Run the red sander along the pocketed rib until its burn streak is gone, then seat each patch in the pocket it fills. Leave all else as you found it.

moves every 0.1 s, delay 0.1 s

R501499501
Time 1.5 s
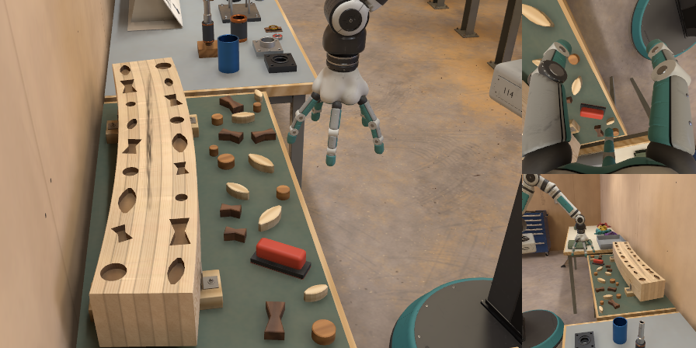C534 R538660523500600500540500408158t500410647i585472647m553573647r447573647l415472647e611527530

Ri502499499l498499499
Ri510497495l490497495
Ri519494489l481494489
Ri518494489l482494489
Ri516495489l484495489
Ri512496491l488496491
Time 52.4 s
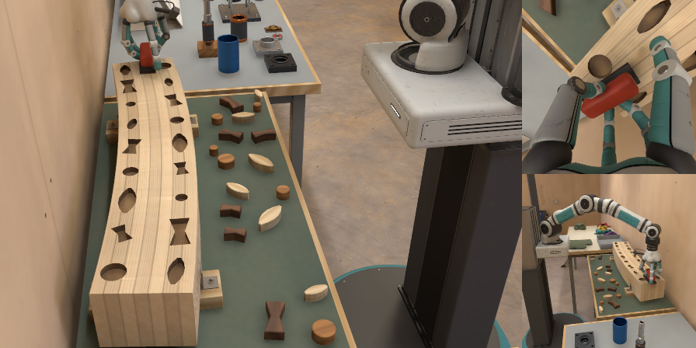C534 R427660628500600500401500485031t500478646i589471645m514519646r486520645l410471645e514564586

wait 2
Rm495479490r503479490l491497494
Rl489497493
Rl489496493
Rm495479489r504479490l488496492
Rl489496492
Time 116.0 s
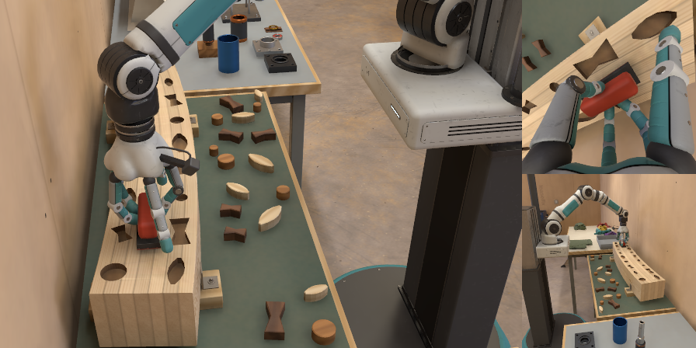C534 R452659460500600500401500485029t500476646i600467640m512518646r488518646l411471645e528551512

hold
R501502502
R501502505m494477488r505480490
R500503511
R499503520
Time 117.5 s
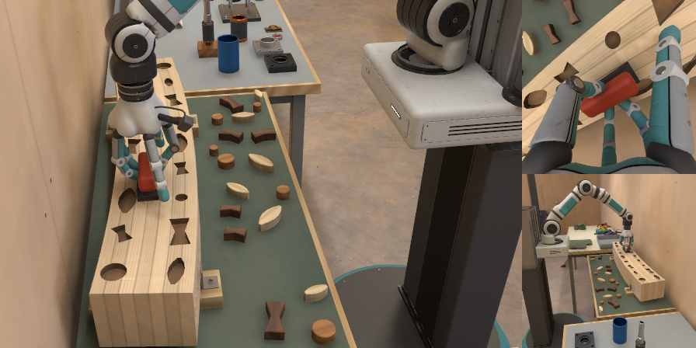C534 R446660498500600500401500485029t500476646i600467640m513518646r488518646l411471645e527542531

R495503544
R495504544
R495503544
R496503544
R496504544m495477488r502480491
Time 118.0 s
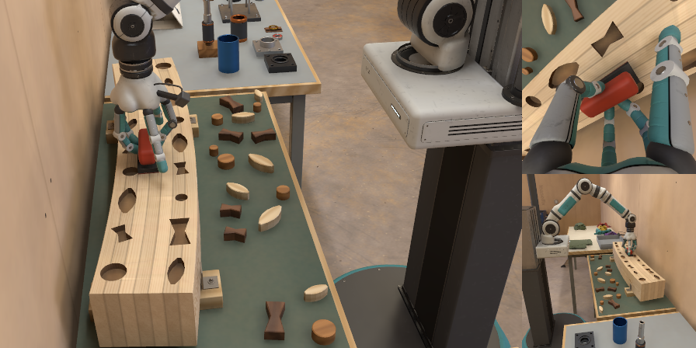C534 R443660520500600500401500485029t500476646i600467640m513518646r488518646l411471645e526541540

R496504544
R496503544
R495504545
R495504544
R496504544
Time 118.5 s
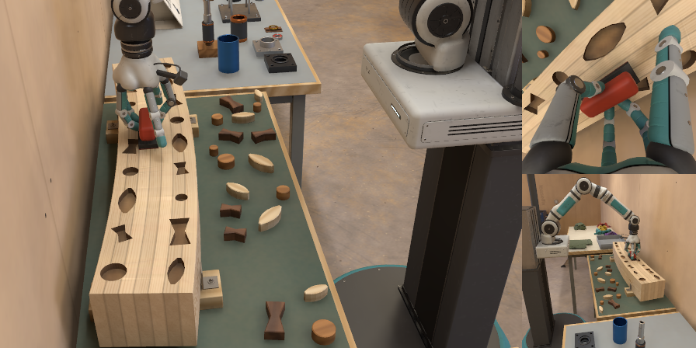C534 R439660543500600500401500485029t500476646i600467640m513518646r488518646l411471645e524541549

R496504544
R496504544
R495504544r501480491
R496504544
R496504544
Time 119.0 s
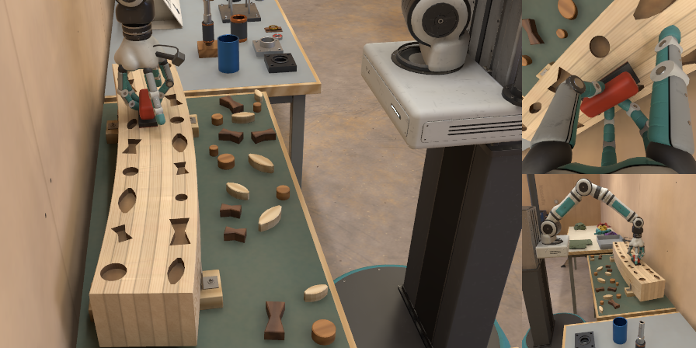C534 R436660565500600500401500485029t500476646i600467640m513518646r488518646l411471645e522543558

R496504544
R495504544
R496504543
R496504543
R496504543t501526484m496477488r500480491
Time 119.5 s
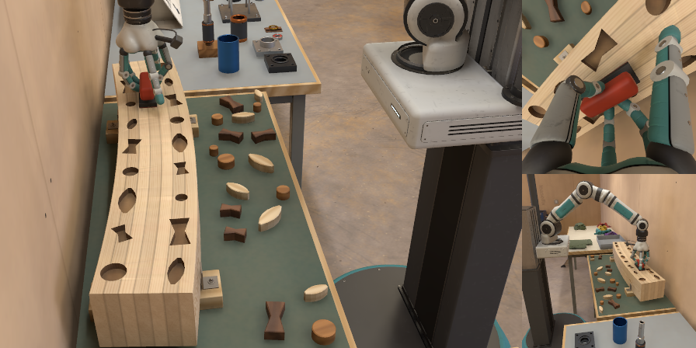C534 R433660587500600500401500485029t500476646i600467640m513518646r487518646l411471645e519548568

R496504544
R496504544
R496504543
R496504543
R496504543
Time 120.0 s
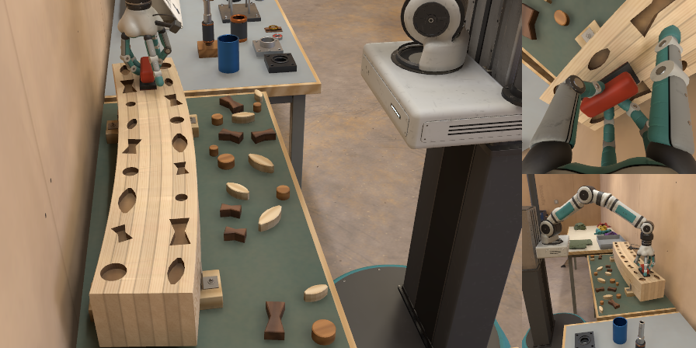C534 R430660609500600500401500485029t500476646i600467640m513518646r487518646l411471645e516556578

R496504539
R497504533
R498504525
R499504517
R501504509t501526484m497477488r499480491
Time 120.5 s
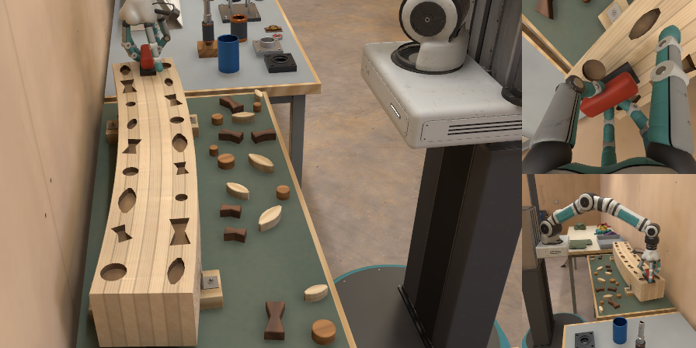C534 R427660626500600500401500485029t500476646i600467640m513518646r487518646l411471645e514564586

R501504504
hold
hold
R502504500l495498497
Rl490497494
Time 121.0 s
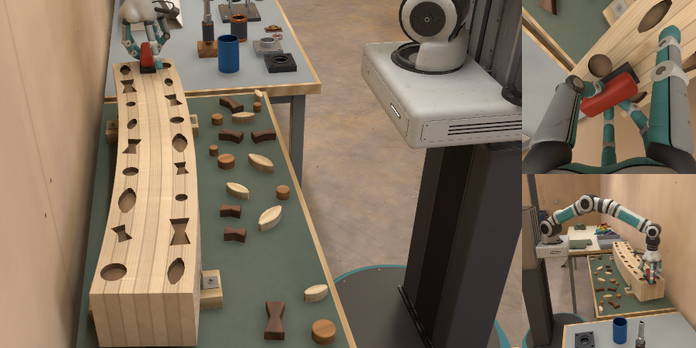C534 R427660628500600501401500485029t500476646i600467640m512517646r487517646l410471645e514564586

Rl488496493
Rl488496492
Rl490497492
Rl491497493
Rl492497493
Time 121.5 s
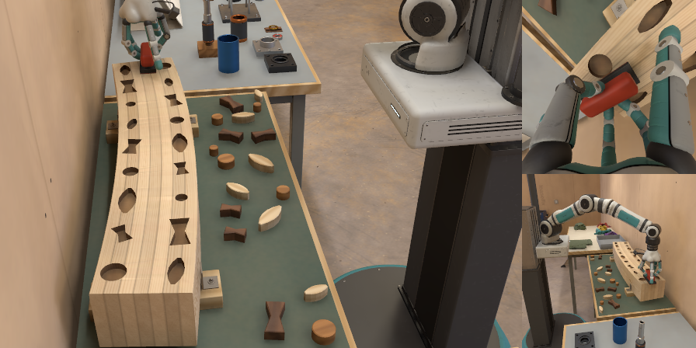C534 R427660628500600501401500485029t500476646i600467640m512517646r487517646l394466634e514564586

hold
hold
R501497500
R503494499
R508489492
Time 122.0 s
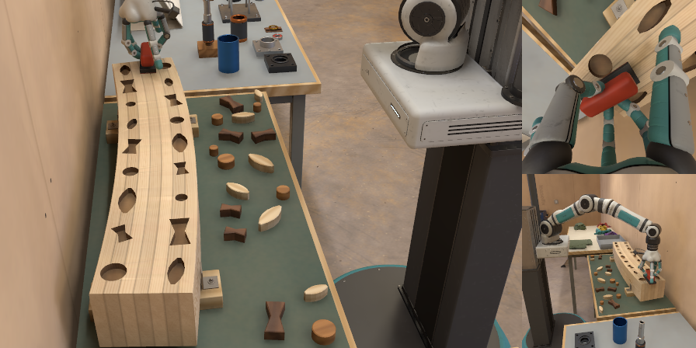C534 R427659628500600500401500485029t500476646i600467640m512517646r487517646l389464630e514564586

R515484483
R523485471500498500500
R529490462500495500500
R532495457500493500500
R533498456500491500500
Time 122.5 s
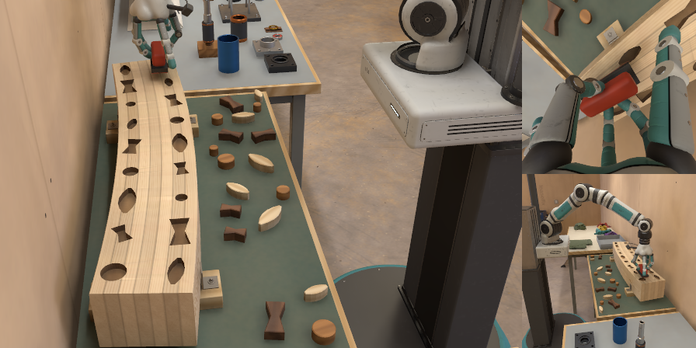C534 R439654612499600501402499479029t500476646i600467640m512517646r487517646l389464630e524546577

R534500457499491499500
R534501458499491499500
R533502458500490500500
R533503457500490500500
R533504457499490499500
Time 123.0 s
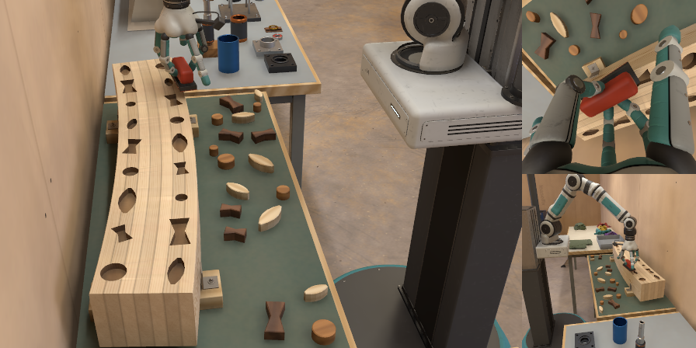C534 R457656589499600501408499462029t500476646i600467640m512517646r487517646l389464630e536533566

R532505457499491499500
R531505457500491500500
R530506456500490500500
R529507456499490499500
R528508455499491499500
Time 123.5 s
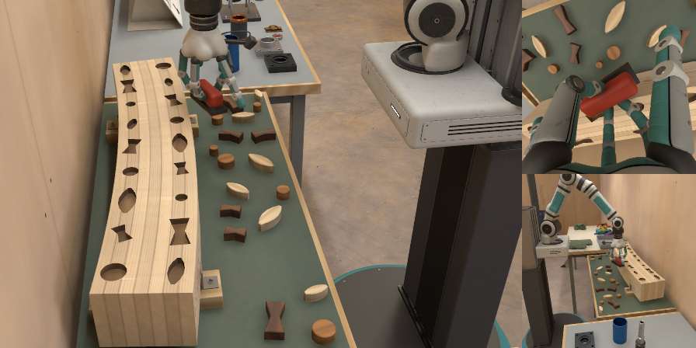C534 R473659565500600501416500446029t500476646i600467640m512517646r487517646l389464630e546526557

R527508455499491500500
R526509455500490500500
R525510455500490500500
R524511454499490500500
R523511454499491500500
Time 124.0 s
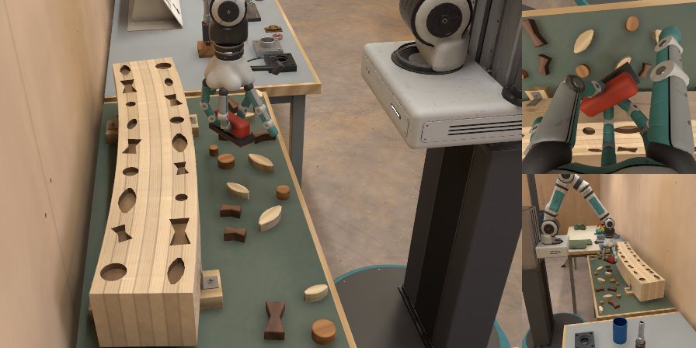C534 R485665543499600501426500433029t500476646i600467640m512517646r487517646l389464630e550524550

R522512454499491499500
R520513453499491499500
R519514453499490500500
R518515453499490500500
R517516453499490500500
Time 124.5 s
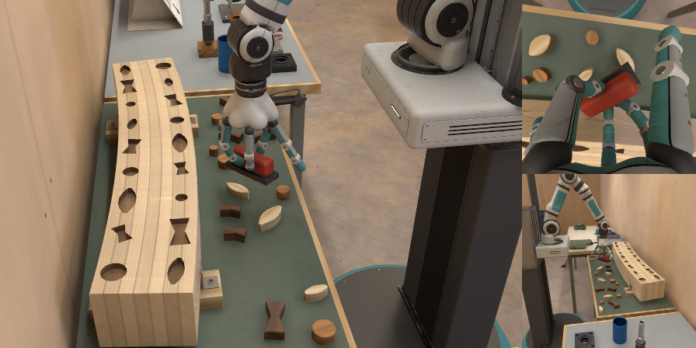C534 R497673515500600501440500420029t500476646i600467640m512517646r487517646l389464630e550526537

R517517453499491500500
R517518454499491500500
R516520455499490500500
R515522455499491500500
R514526458499493500500
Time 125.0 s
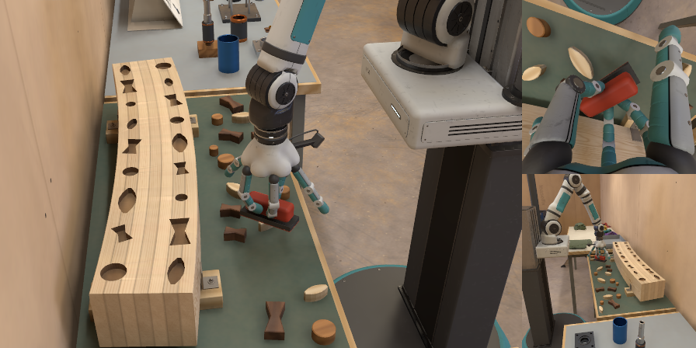C534 R506684490499600501455501411029t500476646i600467640m512517646r487517646l389464630e546532521

R513529463499495500500
R509527476499497499500
R505523487
R501515496499500500500
R500508499
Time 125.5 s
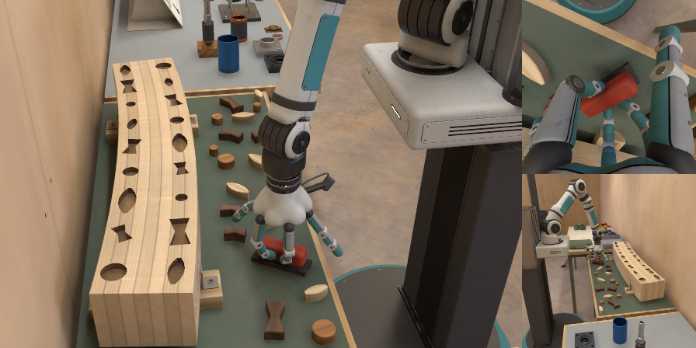C534 R510697478500600501460501408029t500476646i600467640m512517646r487517646l389464630e541542508

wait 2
R500504501t500521489m494485492r503487494
Rt500507497m499494498r500495498
R500503501t500499500m501500500r499500500
Rm501500500r499500500
Rm501501500r499501500
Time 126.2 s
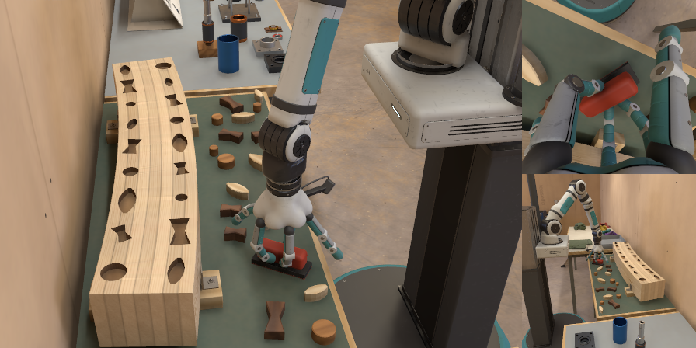C534 R510697478500600500460500408032t500473647i600467640m512518646r486518646l389464630e541542508

Rt500500499m501501500r499501500
Rt500498500m503502500r498502500
Rt500493500i504499497m507508500r494507501
Rt500491500i508497493m507508500r494508501l499500500
Rt500495500r496506501l500500501
Rt500499500i506498495l500500501
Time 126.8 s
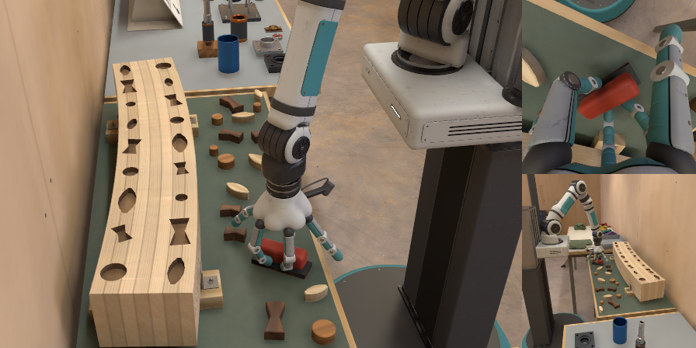C534 R510698478500600500460500408049t500465646i602466638m519525646r481525646l388463629e540543508

Rt500502500i506499495l499500500
Ri505499496r500501500
Ri510497491
hold
hold
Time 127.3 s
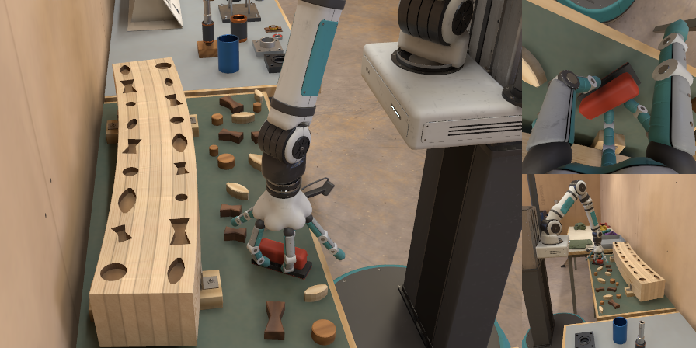C534 R510698478500600500460500408051t500467646i607465634m520527646r480527647l387463629e540543508

R501498501i503499498
R501491501i503499497
R501484501
R501480501
R501479501
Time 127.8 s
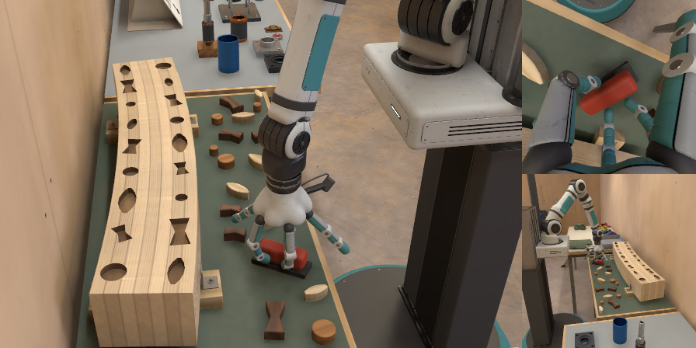C534 R510694478500600500460500408051t500467646i612463630m520527646r480527647l388464630e543539511

R500477500
R500476500
R501480501
R501488501
R501505501
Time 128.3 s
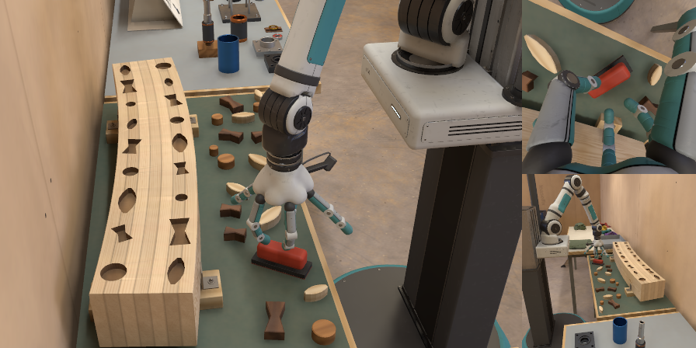C534 R510683478500600500460500408051t500467646i613463629m520527646r480527647l388464630e548534515

R500519501
R500520501
R500513501
R501506501
hold
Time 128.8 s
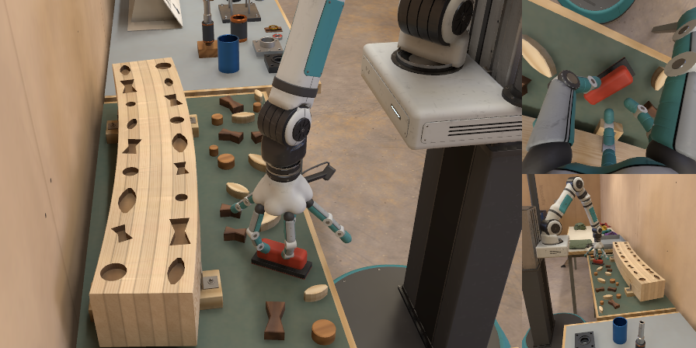C534 R510690478500600500460500408051t500467646i613463629m520527646r480527647l388464630e544538512

hold
hold
R501507502500501500500t500503500m498498500r502497500
R501514502500502500500t500504500m498497500r503496500
R501514502t500504500m498497500r503496500
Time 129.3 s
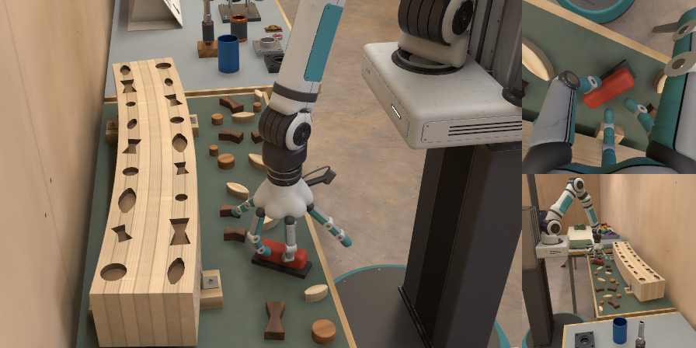C534 R510693478500600500459500409049t500468646i613463629m519527646r481526647l388464630e543538511

R501509501t500504500m498497500r503496500
R501504501t500504500m498497500r503496500
Rt500504500m498497500r503496500
Rt500504500m497497500r503496500
Rt500499500m497497500r503495499
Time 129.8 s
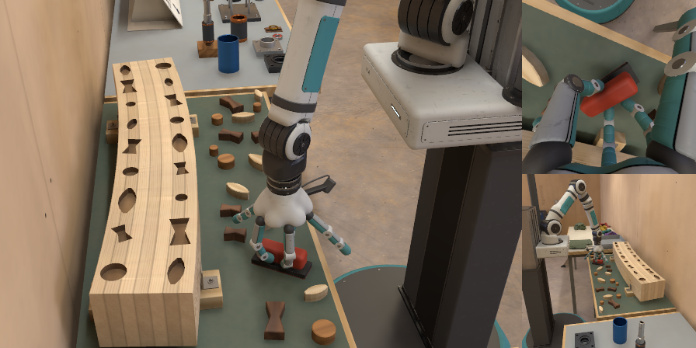C534 R510696478500600500458500409036t500474647i613463629m516522646r485520647l388464630e541541509

Rt500499500m497497500r500499499
Rm498496500r500500499
Rm498496501
Rm498496500
Rt500506498i499500501m498497498r503496498
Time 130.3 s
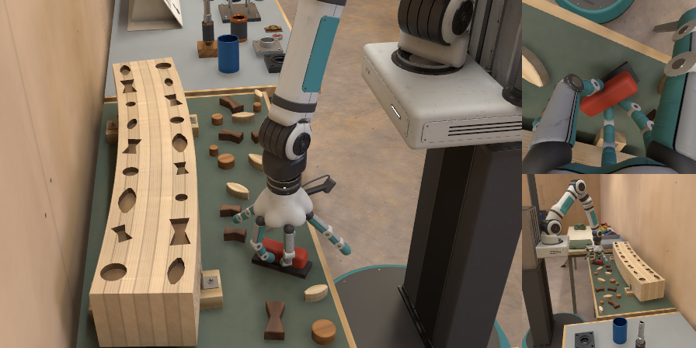C534 R510696478500600500458500409034t500473647i613463629m513518647r486520646l388464630e541541509

Rt500516492i495502505m493490493r508489494l502501502
Rt500524486i494502505m489484488r512483489l505502505
R501498501t500524485i494502505m488482487r512482488l508502507
R500492501t500524486i494502505m489482488l508502506
R499484500500501500500t500523487i494502505r510483489l507502505
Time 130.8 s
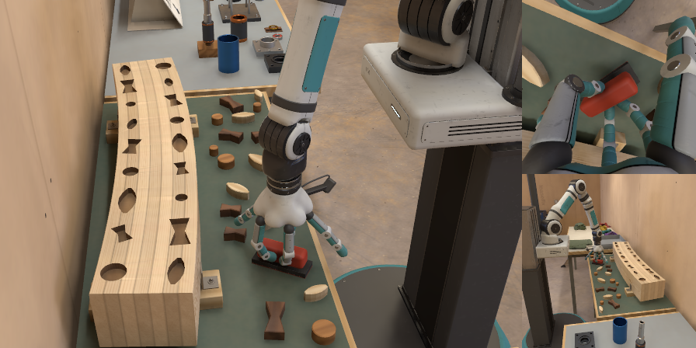C534 R510695478500600500458500409028t500476645i606466635m511518645r488518645l395466636e542541509

R494472499500506500500i494502505l505502504
R488460497500512500500i494502504m490482488r510482489l506502504
R480454494500517500500
R474454492500519500500l503501502
R469456490500520500500i496501502m491482488l503501502
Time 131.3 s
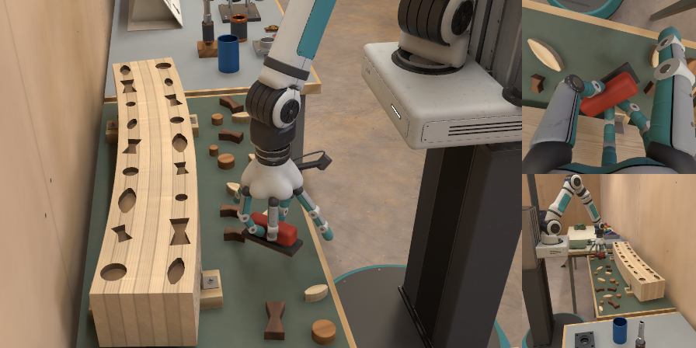C534 R502676475500600500438500421028t500476645i598468641m511518645r488518645l403468641e548532518

R466458489500521500500i495502503
R463461488500521500500
R460465487500520501500i496501502m491482489
R456472486500520501500
R453478486500520500500
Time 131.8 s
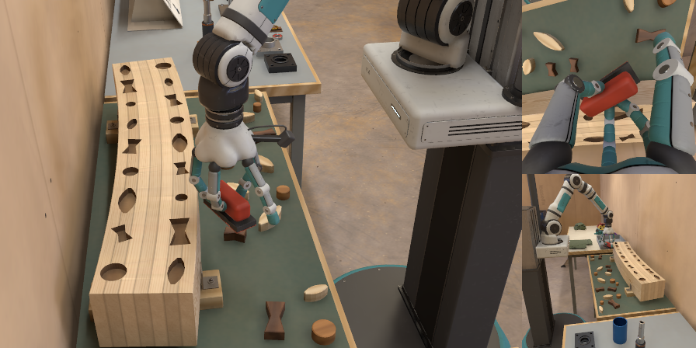C534 R481656468500600500413500450028t500476645i592470644m511517645r488518645l405469643e545533520

R451485486500520500500i497501501r509482489l500500499
R451493486500520501500
R454503486499518501500m492481489l501500500
R460510489499515501500l504501502
R475513494500508501500
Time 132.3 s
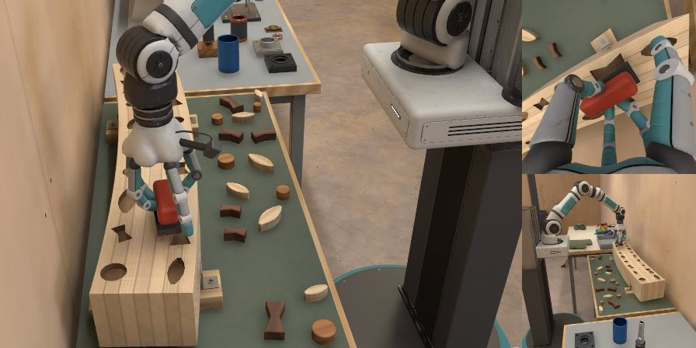C534 R455655460500600500402500483028t500475646i589471645m511517645r488517645l406469643e530547513

R490512497
R499507500l503501501
R501501501499500500500
hold
Rr508481490
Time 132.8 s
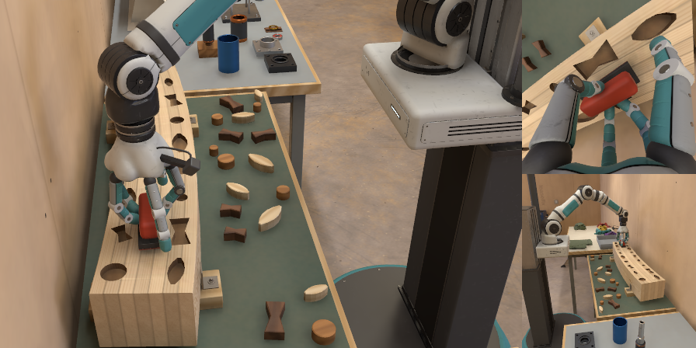C534 R453659459500600500401500485028t500475646i589471645m511517645r488517645l411471645e528551512

R501500501
R501503501
R501505501
R501505501
R501505502
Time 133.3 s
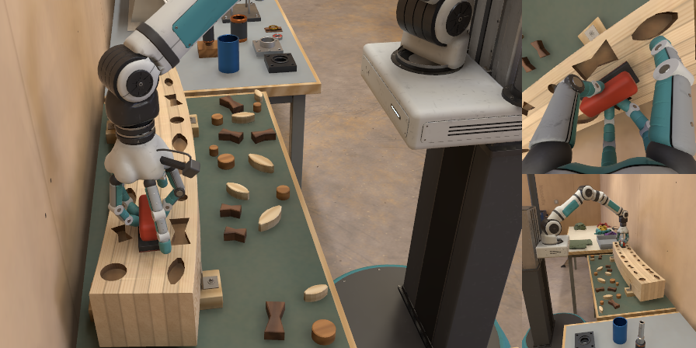C534 R452660459500600500401500485028t500475646i589471645m511517645r488517645l411471645e527551512

R500504506
R499504512m493481489r507481489
R498504522
R497504530
R497504538
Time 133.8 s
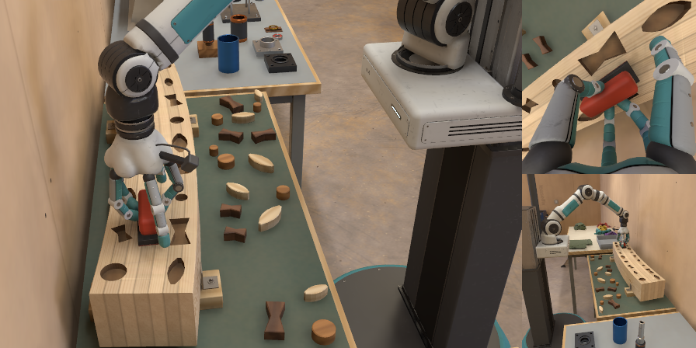C534 R451660466500600500401500485028t500475646i589471645m512517645r489517645l411471645e527549515

R496504542
R496503543
R496505551m487483488r506484491
R494503549
R495501544
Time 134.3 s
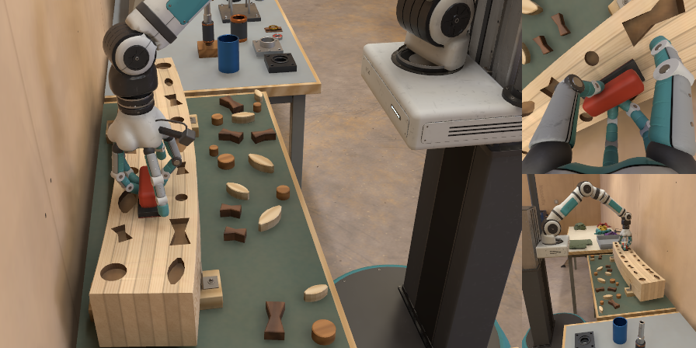C534 R448661489500600500401500485026t500475646i589471645m512517646r496517642l411471645e527544525

R495501542
R495502542
R495503543
R495503544t500524486m491482489
R495503544
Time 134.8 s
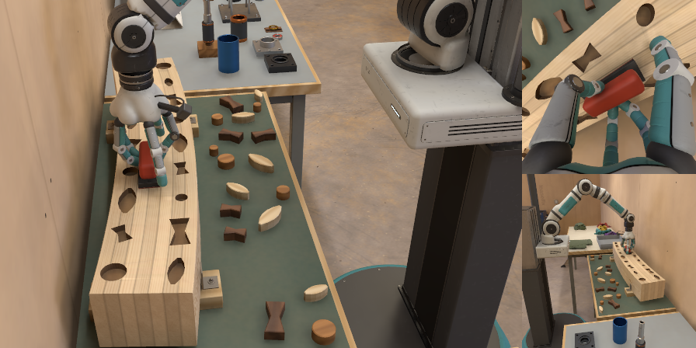C534 R445661510500600500401500485026t500475646i589471645m511517645r496517642l411471645e526542535

R495503543
R495503543
R495503544
R495503544
R496503544m491482489r502483493
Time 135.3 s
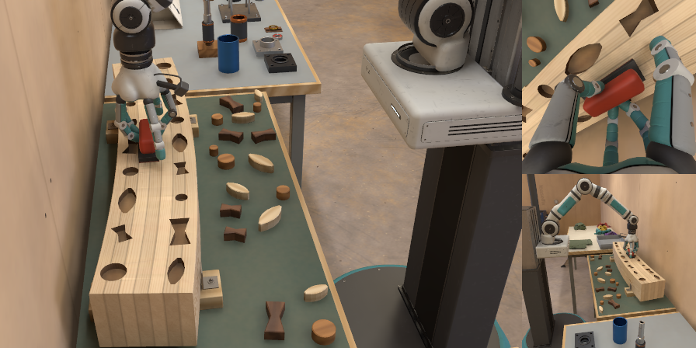C534 R441661533500600500401500485026t500475646i589471645m512517645r497517642l411471645e525541544

R496503543
R495503543
R495503543
R495503544m492481489r501483492
R495503544
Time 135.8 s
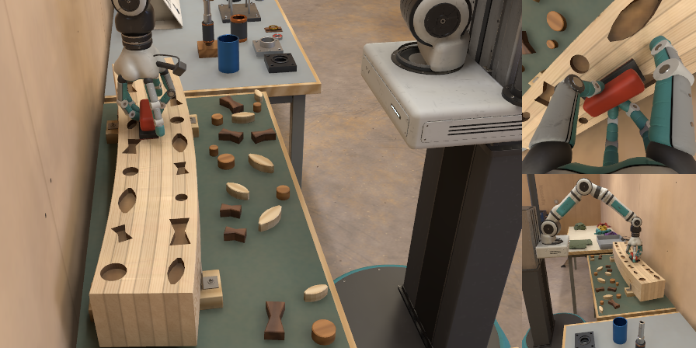C534 R438661555500600500401500485026t500475646i589471645m512517645r497517642l411471645e523542553

R495503543
R495503543
R495503543
R495503543500501501500
R495503543
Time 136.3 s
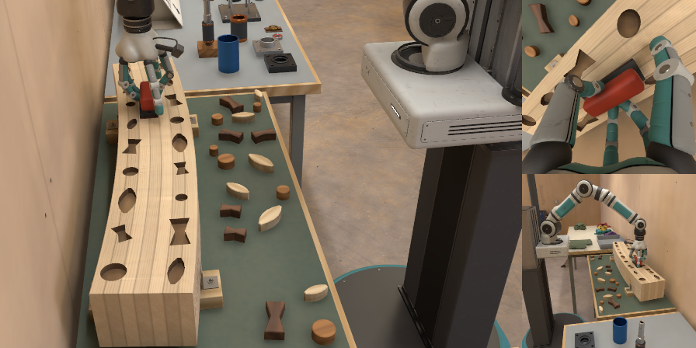C534 R434661577500600500401500485026t500475646i589471645m512517645r497517642l411471645e520545563

R496503543
R496503543
R495503543
R495504543m493481488r500483492
R495504543
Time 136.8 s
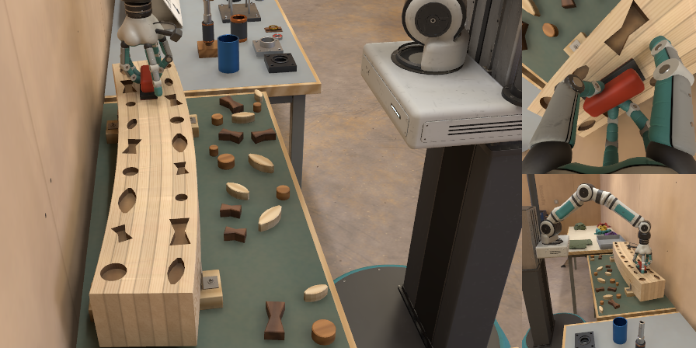C534 R431661599500600500401500486026t500475646i589471645m512517645r497517642l411471645e518551573

R495504543
R495503542
R496504541
R496504538m494480489r499482493
R497504532
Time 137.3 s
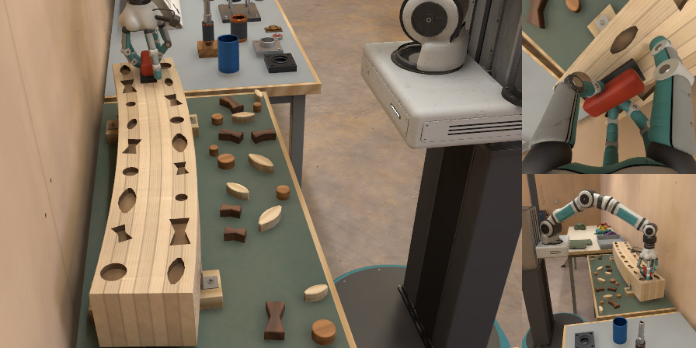C534 R428661620500600500401500486026t500475646i589471645m512517645r497517642l411471645e515561583

R498504523
R499504515
R500504508
hold
hold
